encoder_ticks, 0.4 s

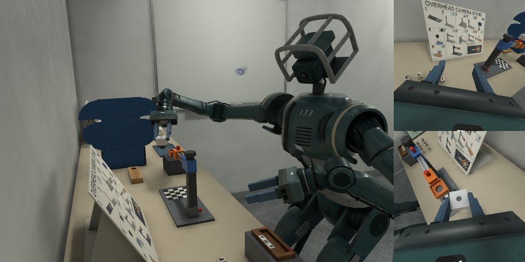R joints 79 60 -58 81 -66 79 -44, 549 -286 222, 27 65 -71, 91 -42 -3, 39. L joints -14 55 27 133 -102 47 -8, 442 286 194, 81 -50 -30, -53 -85 0, 65. Torso joints 295. Base. Camera 802 963 526, -30 -93 -22, -95 31 -3
2942,2733,1384,2974,1295,2950,1551,39,1886,2670,2350,3565,885,2582,1951,65,295,0,0,2048

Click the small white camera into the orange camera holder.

2960,2648,1419,2952,1408,3047,1436,28,1886,2671,2349,3565,885,2582,1952,65,295,0,0,2048
